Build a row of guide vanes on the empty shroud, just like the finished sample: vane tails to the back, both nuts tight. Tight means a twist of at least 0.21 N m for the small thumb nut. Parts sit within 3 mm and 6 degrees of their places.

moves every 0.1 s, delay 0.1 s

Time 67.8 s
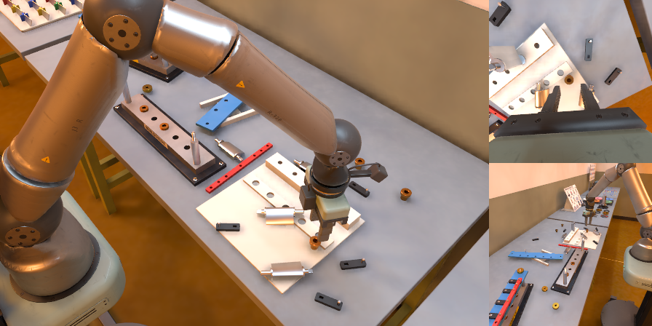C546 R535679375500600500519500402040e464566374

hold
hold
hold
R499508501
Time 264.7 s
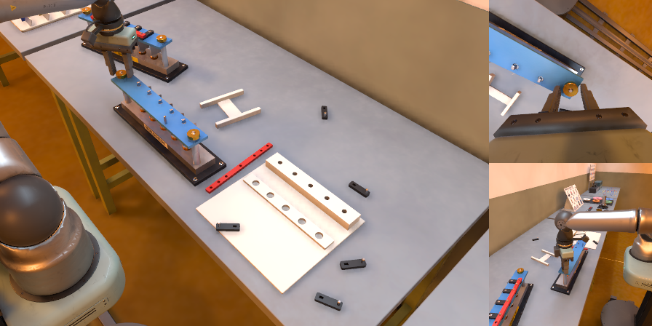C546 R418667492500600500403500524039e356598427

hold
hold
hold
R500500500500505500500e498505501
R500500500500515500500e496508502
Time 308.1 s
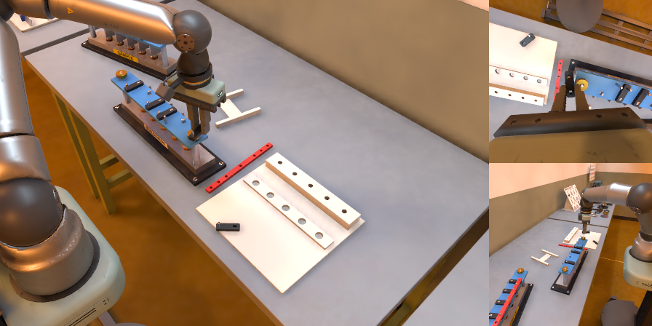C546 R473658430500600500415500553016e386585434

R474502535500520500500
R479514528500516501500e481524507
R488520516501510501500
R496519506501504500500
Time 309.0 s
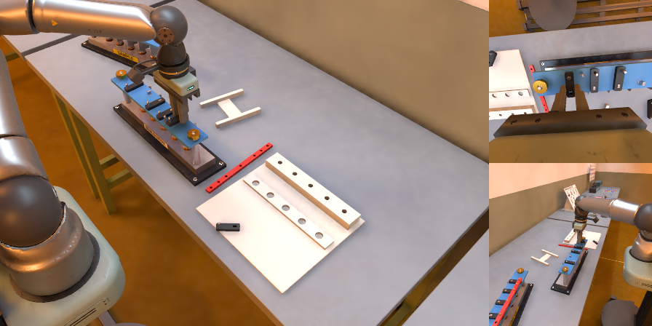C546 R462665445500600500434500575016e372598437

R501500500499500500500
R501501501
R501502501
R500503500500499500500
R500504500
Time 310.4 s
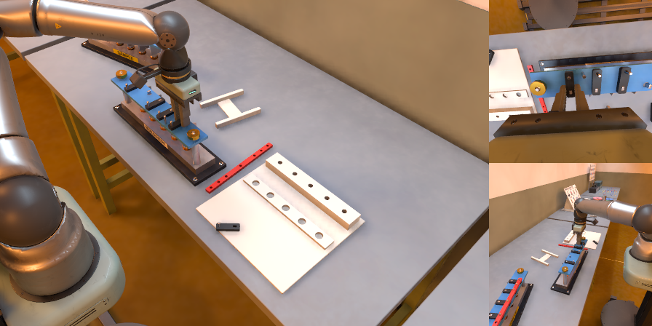C546 R462668445500600499434500575027e373600438

hold
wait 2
R500492499
R500483498500501500500
R502473495500502500500
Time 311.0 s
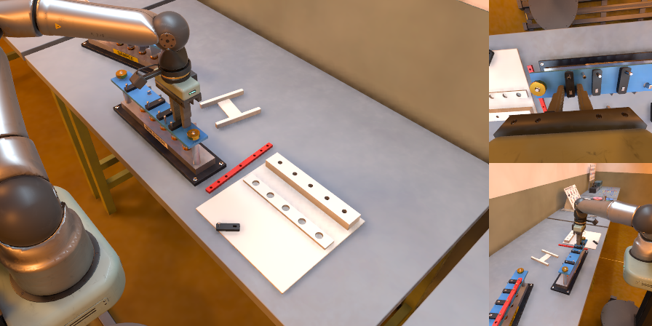C546 R462667445500600499434500575025e373599438

R506468489500504499506e502490495
R512478476500509497500e505496500
R517494464500514496500e509500504
R520508459501516496500e513503507
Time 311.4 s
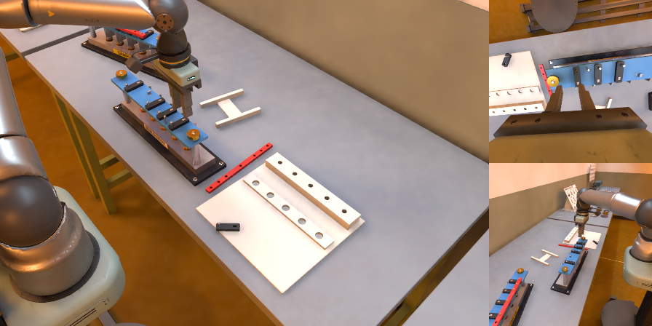C546 R466655437503600500442502582031e375595436

R520516459501516496500
R520519459501516495500
R520520458501516495500
R520520458501516495500
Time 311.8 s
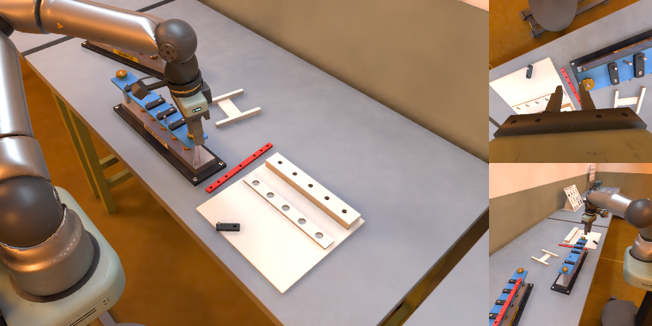C546 R474661420509600500462503592031e381597440

R520519459501516495500
R519519459502516496500e535505510
R519520460502515496500e539505509
R519522463502514495500e540504506
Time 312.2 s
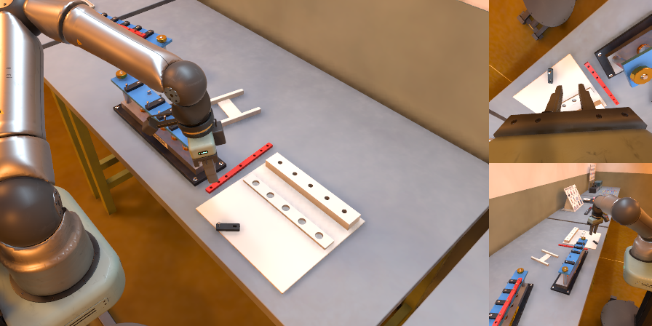C546 R483670402515599500486502599031e395598444

R515524468501512496500
R509523480500508498500
R504518492500503499500
R500510498
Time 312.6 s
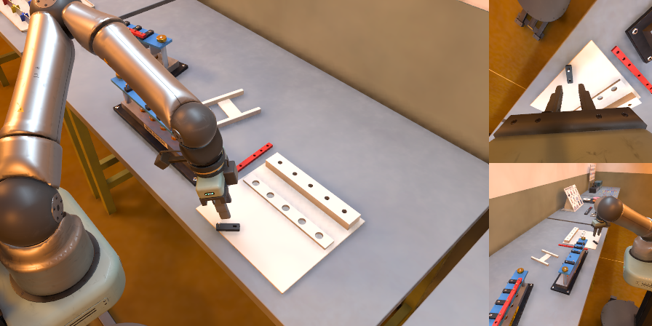C546 R490681388520598499504500600031e411600446

hold
hold
hold
hold
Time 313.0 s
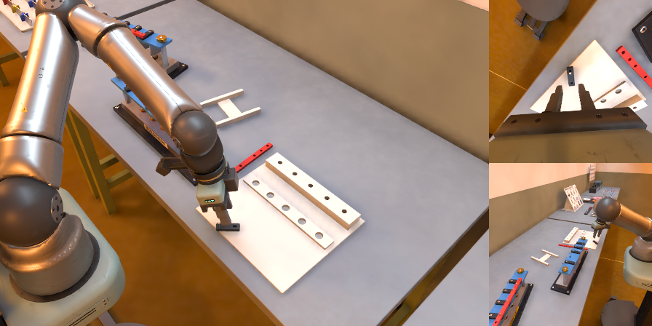C546 R490683388520598499504500600031e412601446

R502506500
R504513500
R505518501500499500500
R504519501e511511504
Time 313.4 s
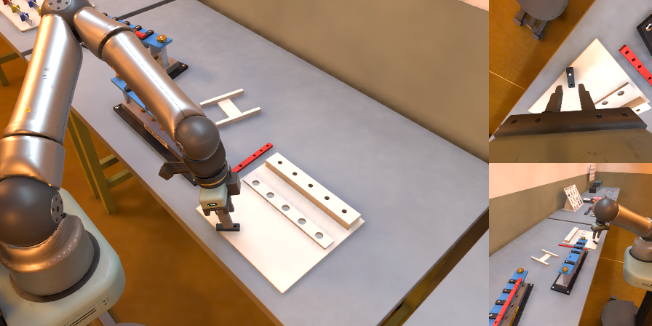C546 R491687388520598499504500600031e414602447

R503515500
R503511500
R502508500
R501507500
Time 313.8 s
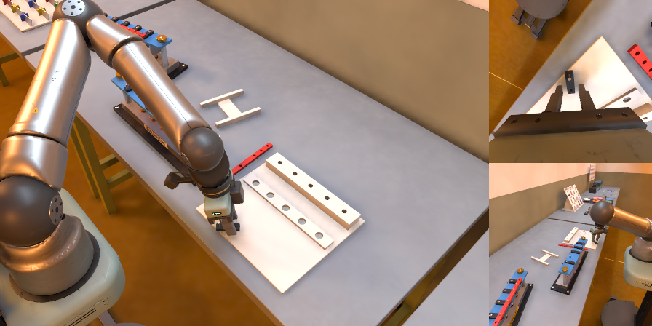C546 R492693388520598499503500600031e419606448

hold
R501501500
hold
R500500500500500500469
hold
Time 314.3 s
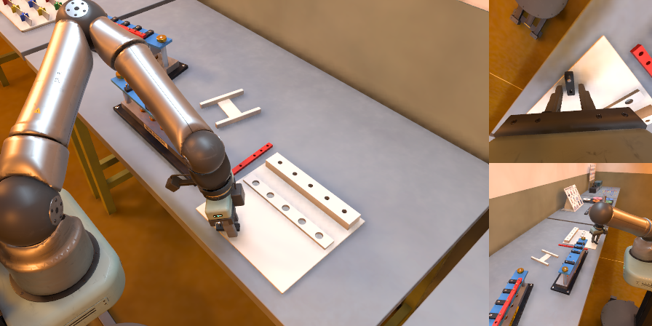C546 R493695388521598499503500600031e420607448

hold
hold
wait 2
R500495500
R500489500
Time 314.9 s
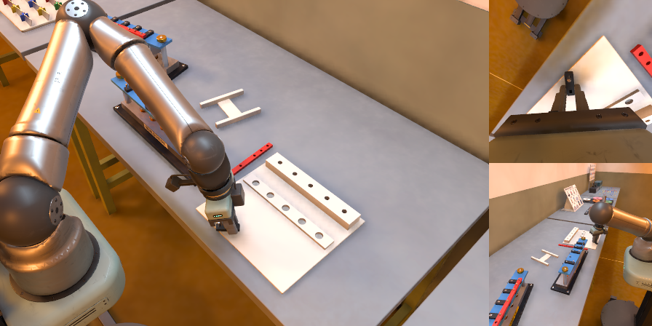C546 R493695388521598499503500600016e420607448

R500487500
R500489500
R500493500
hold
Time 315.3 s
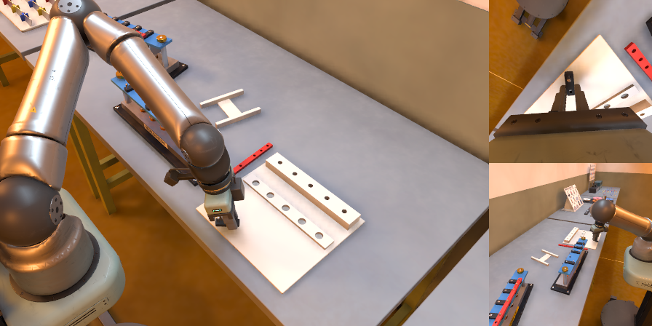C546 R493690388521598499503500600016e418604447

hold
hold
R500490500e496498499
R498479502e489493497
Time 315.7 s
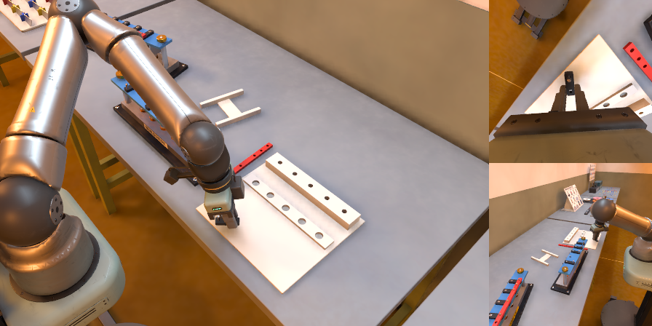C546 R493689388520598499503500600016e417603447

R494468509500498500500e476488496
R489461518500495500500e464487495
R482464528500493500500e454492494
R477471535500491501500e449497494
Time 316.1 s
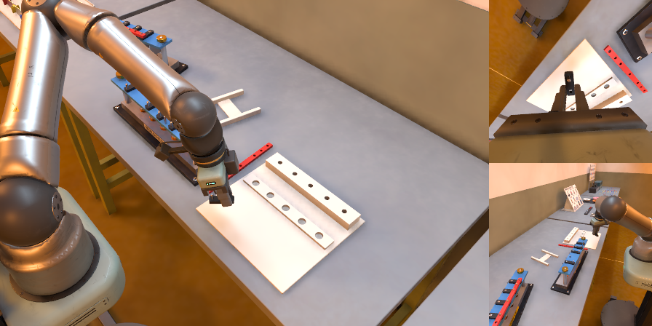C546 R489674394521598500498500600016e407599445

R474478541500490501500e448502492
R473483543500489501500e449504490
R472485543500489501500e453506488
R473485543501489500500e457506487
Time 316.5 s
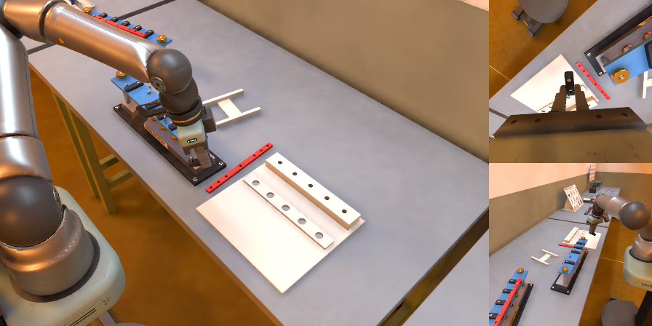C546 R477664412520598503482500598016e383599442

R473485544501489500500
R472485544500489501500
R472485543500489501500
R473485543500489500500
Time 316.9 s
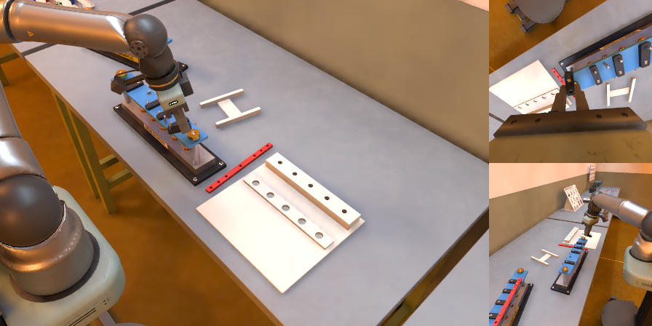C546 R463657434518598507464500593016e362602433

R473485543501489500500
R472485543501489500500e481504488
R472485543501489500500e484504490
R472487544500489500500e488502491
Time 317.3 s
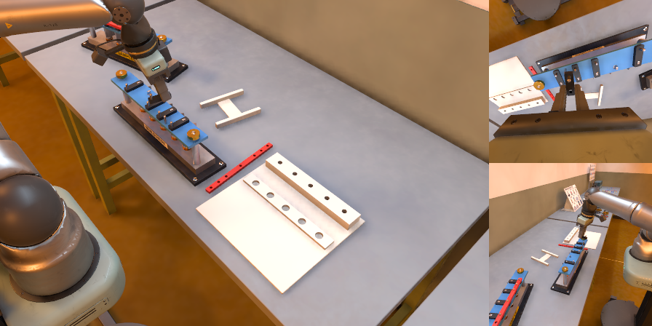C546 R452651451518598510450500587016e354604429

R473495543500489500500e490503493
R474506541501489500500e491507496
R480523532501492500500
R487535520501495500500
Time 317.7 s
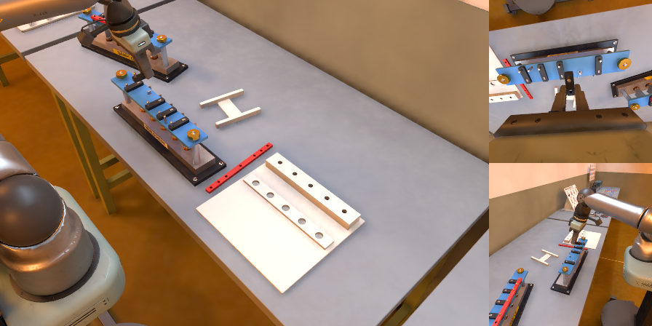C546 R440651469516598513437501577016e349606426

R494532510501497500500
R498523503
R500512501
R500504500
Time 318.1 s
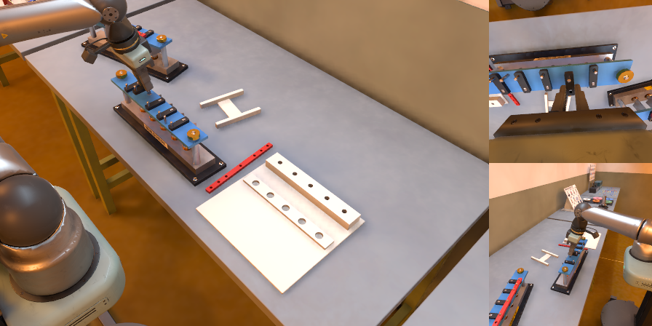C546 R438664473516598514434500575016e347611427

hold
hold
hold
R501501499
R501502499
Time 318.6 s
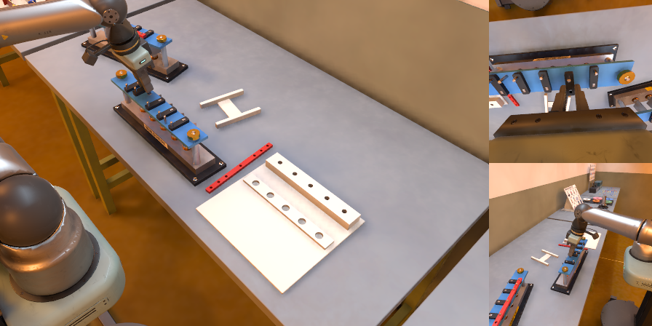C546 R438664473516598514434500575016e347612427

R501503500
R500504500e502505503
R500504500
R500504500
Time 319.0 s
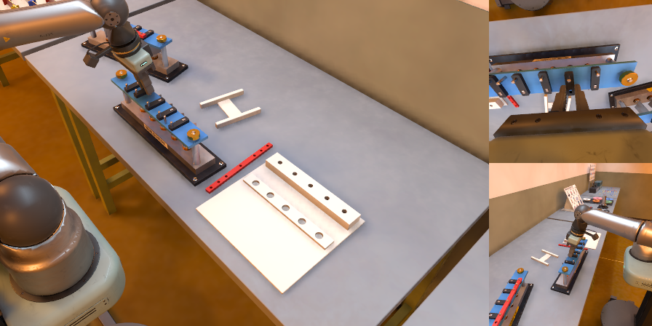C546 R438665473516598514434500575016e347613427

hold
R500501500
hold
hold
R500503500
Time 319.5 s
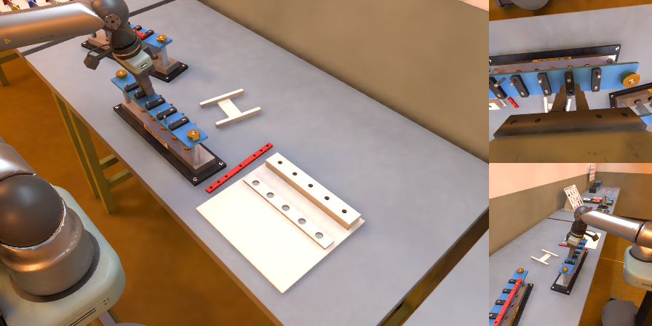C546 R438666473516598514434500575016e347614427

R499505500499500500514
R499504500499500500509
R500501500
hold
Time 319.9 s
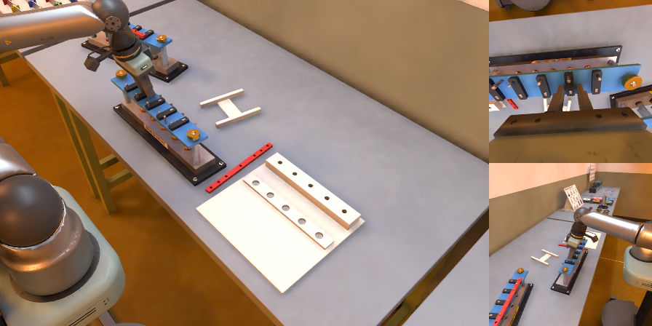C546 R438668473516598513434501575025e347614428

hold
hold
R500491500
R502481499
R510474494500500501500
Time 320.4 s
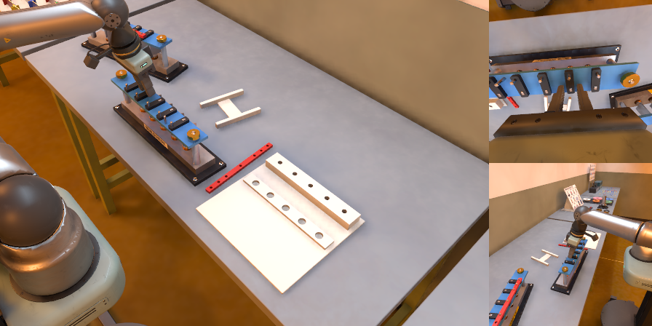C546 R438665473516598513434501575025e347614427

R520473487499499502505e518482507
R532486479498499503500e526484513
R540502474497499503500e532487517
R544509471496499503500e537489519
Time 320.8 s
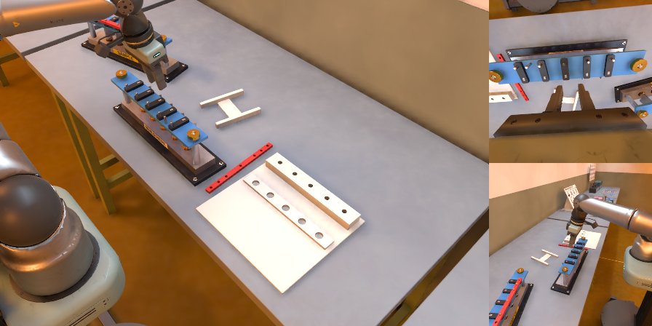C546 R449657466512599511433500575030e354606430

R544510471497499503500e540490519
R544511471497498503500e542492519
R544511471497498503500e544493517
R543511471497499503500e547496515
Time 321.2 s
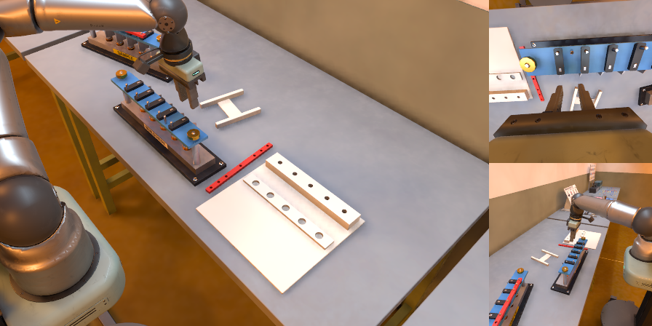C546 R469662453507600507431500573030e372602439

R543512471497499503500e549498513
R542515472497499503500e549501512
R540520474497499502500
R532531480498499502500
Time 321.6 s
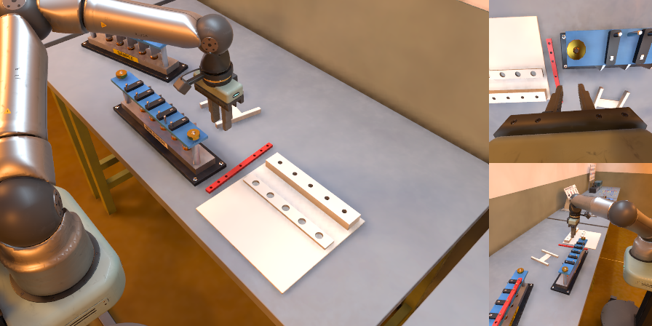C546 R490670439501600502430500571030e400601446

R522538486498499501500
R512534492499500500500e517518508
R504525497e507515506
R500513499
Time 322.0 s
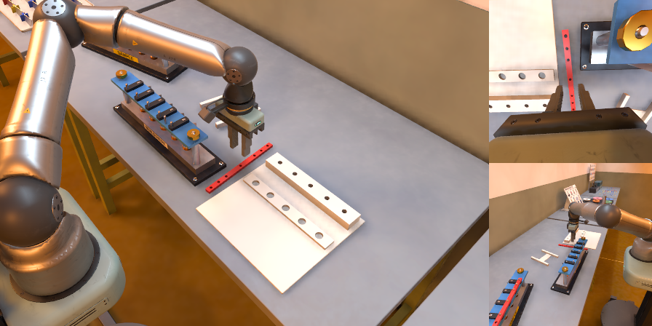C546 R496683435500600500430500571030e408606449

hold
hold
hold
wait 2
R501508500
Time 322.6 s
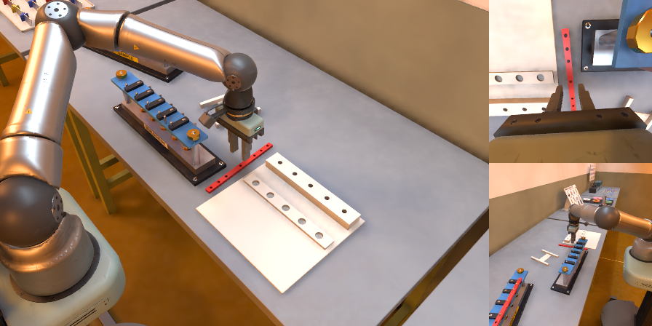C546 R496685435500600500430500571030e409608449

R501517500
R500521500
R500520500500499500500
R500518500
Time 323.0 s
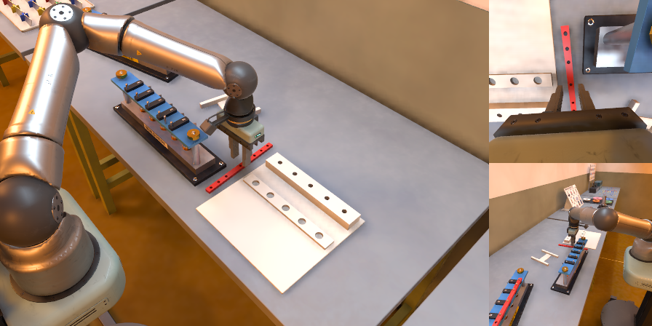C546 R496691435500600500430500571030e410611450

R500513501e502510503
R500506500
hold
R500500500
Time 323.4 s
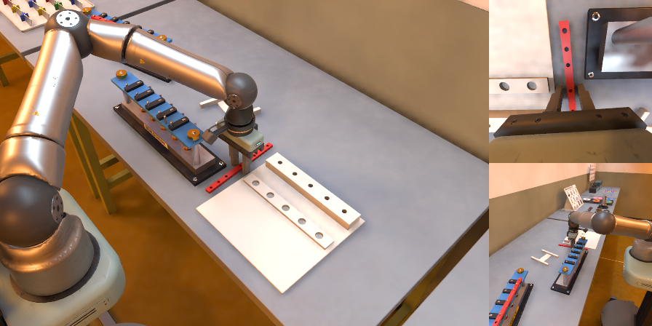C546 R496697435500600500429500570030e411614451

R500500500500500500470
R500500500
hold
hold
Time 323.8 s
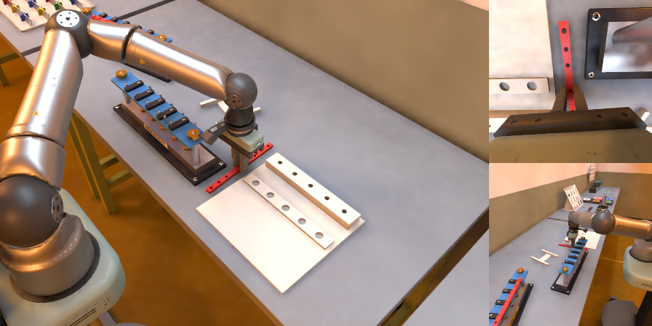C546 R496697435500600500429500570013e411614451

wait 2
R500495500
R500489500
R500487500
R500489500
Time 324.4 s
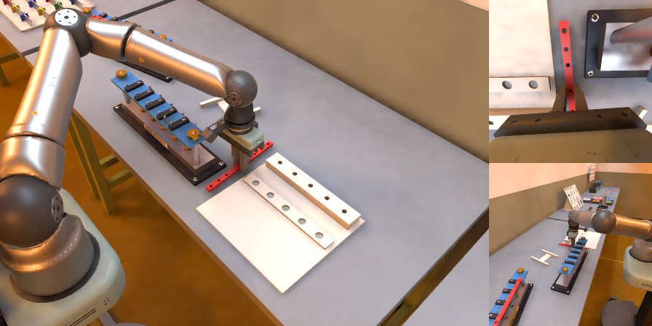C546 R497695435500600500429500571014e410613451

R500493500
hold
hold
hold
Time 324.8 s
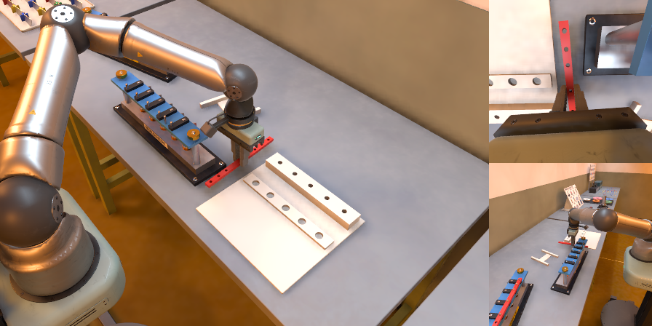C546 R497691435500600500429500571014e410611450

R500490500
R500478501e496491497
R498464501500499500500e493485495
R496454502500497500500e490478491
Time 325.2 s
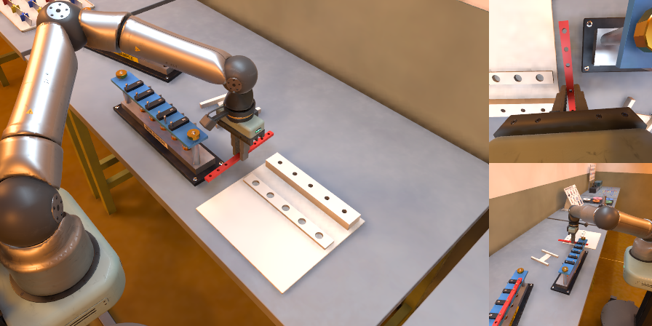C546 R496685435500600500429500570014e409609449

R487452505500490500500e482475488
R476457509500482501500e473475486
R466467514499474500500
R459477518499468500500
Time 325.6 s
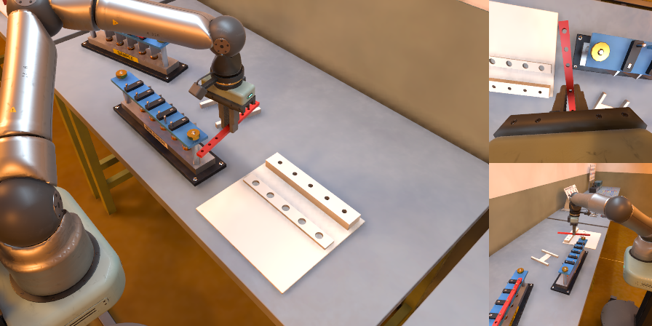C546 R489665438500600500416500554014e401598444

R454483520500465501500
R453486520500465501500e458483477
R453487520500464500500e460486476
R453487520500464500500
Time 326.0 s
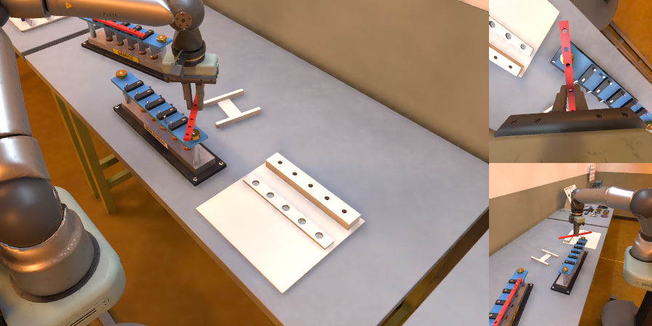C546 R466656448501600500400501495014e377588432

R454487519500464501500
R454490519500465501500
R459502518500469500500
R468514514500476500500e483500487
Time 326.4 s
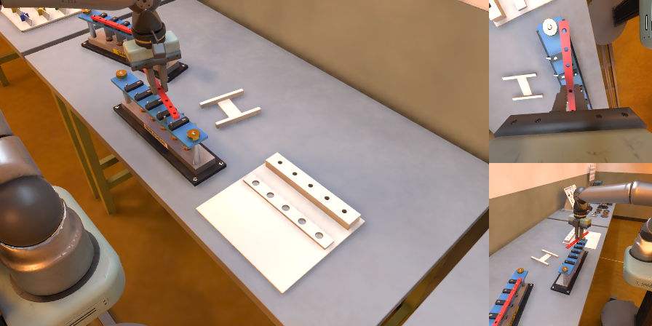C546 R448653455500600500414500450014e366582421

R482520508500486500500
R493519503500495500500
R499511501
R500503500500500500500
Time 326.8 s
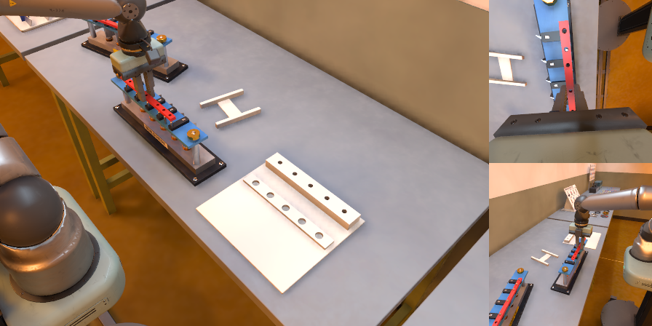C546 R441661458500600500424500435014e361583418

hold
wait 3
R500501500
R500503501500499501500
R500504500
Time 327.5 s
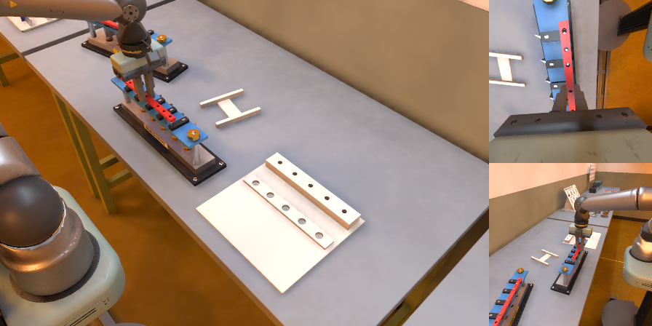C546 R441661458500600500424500434014e362583419

R500504500
R499504500
R500504500
R500504500
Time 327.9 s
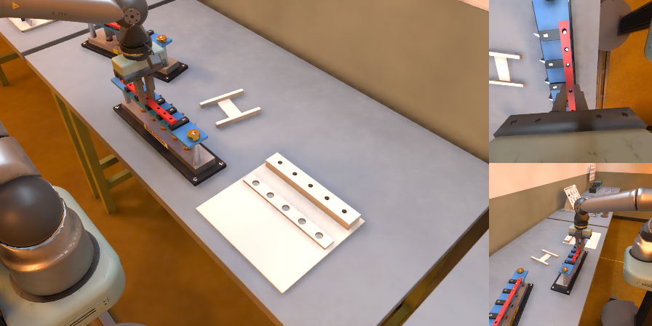C546 R441663459500600500425500434014e362583419

R500504500
hold
hold
R500500500
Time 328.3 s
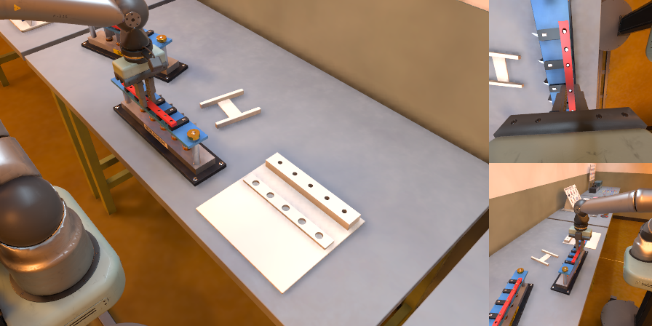C546 R441664458499600500425499434014e362584420

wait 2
R500502500
R500504500
R500504500
R500504500501500500514
R500503500500500500510
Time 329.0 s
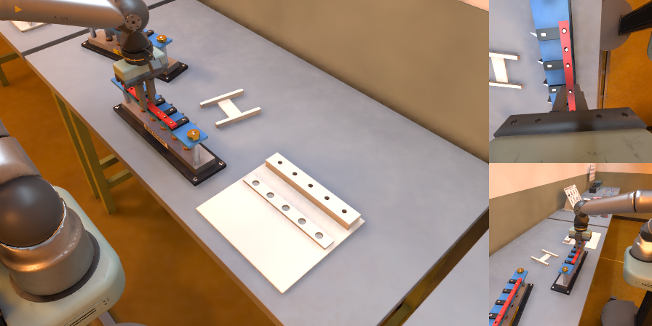C546 R441666458499600500425500434014e362584420

R500501500500500500500
hold
hold
hold
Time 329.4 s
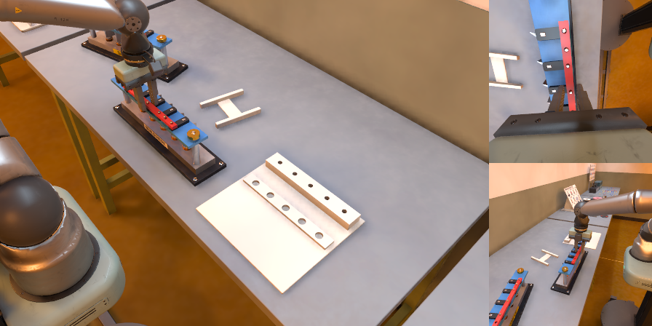C546 R441666458500600501425500434024e362584420

R500493500
R499485500
R499477498e497495493
R499471495500500500536
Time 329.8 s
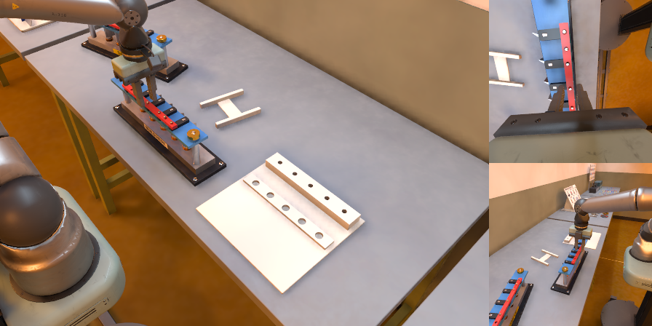C546 R440662458499600501425500434024e362583419

R497465490
R495460486
R495459484
R495462485
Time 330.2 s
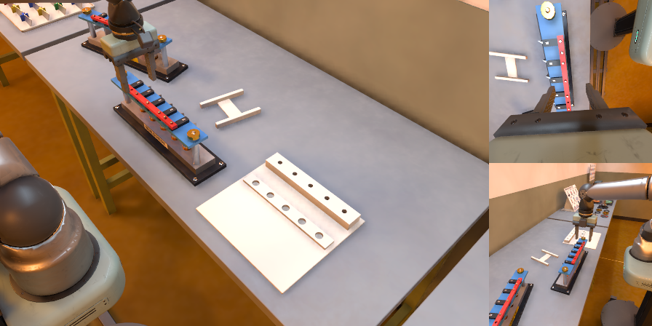C546 R439645453500600501425500434060e360578412

R496471489
R498482493
R499492497
hold
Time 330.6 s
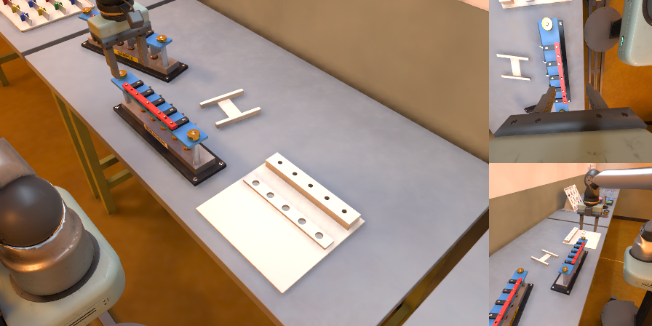C546 R438634449500600501425500434060e359574405

R500500500
hold
hold
hold
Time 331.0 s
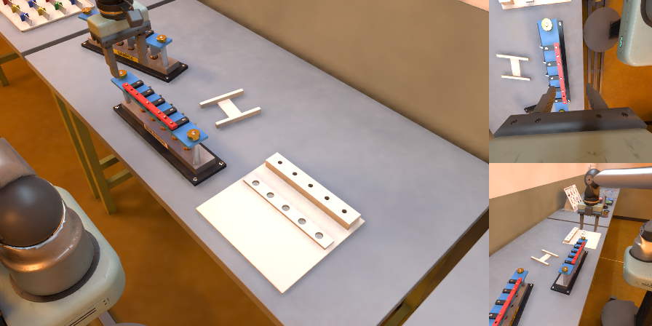C546 R437634449499600501425500434060e359574405

hold
hold
hold
hold
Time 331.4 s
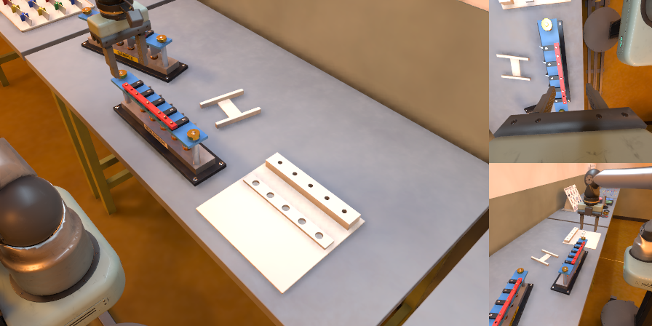C546 R437634449499600500425500434060e359574405

hold
hold
hold
hold
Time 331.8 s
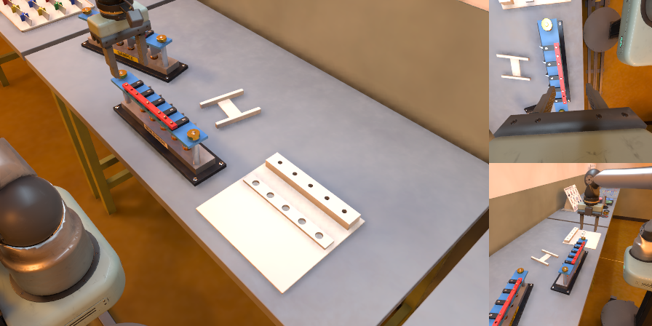C546 R437634449499600501425500434060e359574405

done
